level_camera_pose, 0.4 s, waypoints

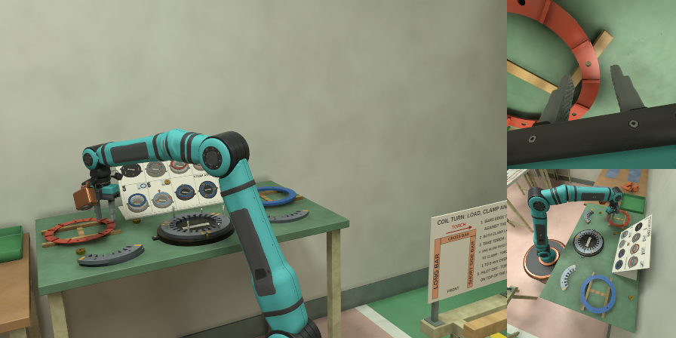R -562 568 1673, 0 100 0, 96 0 -30, 46. Base. Camera 641, -1 24 97, 100 5 0
R359642668500600500596500470046 B500500500

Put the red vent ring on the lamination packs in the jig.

R358654669500600500596500473046
